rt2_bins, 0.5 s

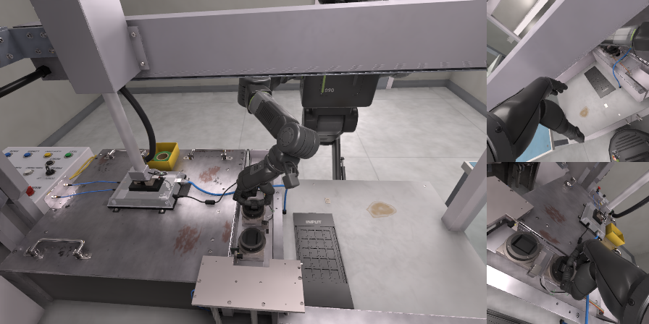R 637 -316 974, 0 0 -100, 0 -100 0, 5, tips 17 32 107, 19 59 108, 6 45 64, -10 42 57, -22 41 52. L 302 -24 1278, 0 0 -100, -100 0 0, 96, tips 15 12 123, 21 -106 124, 4 -106 125, -13 -107 122, -28 -104 102. Camera 1096 -268 1488, -78 -11 -62, -9 99 -6

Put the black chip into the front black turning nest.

0 128 128 126 128 128 128 255 129 128 127 128 129 129 128 128 128 128 128 128 128 128 128 128 128 128 128 128 128 0 128 128 128 128 128 128 128 128 128 128 128 128 128 128 128
